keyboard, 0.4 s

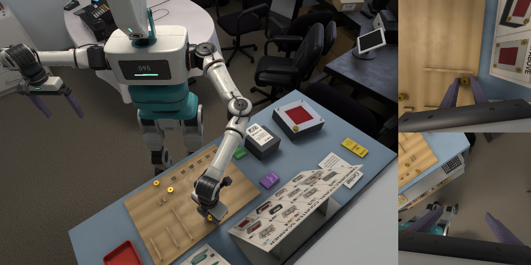R -579 624 626, 0 100 0, -100 0 9, 128. L -22 904 302, 0 100 0, 74 0 -68, 34. Base. Camera 930, -6 78 62, 100 7 0

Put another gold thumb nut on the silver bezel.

L> x23
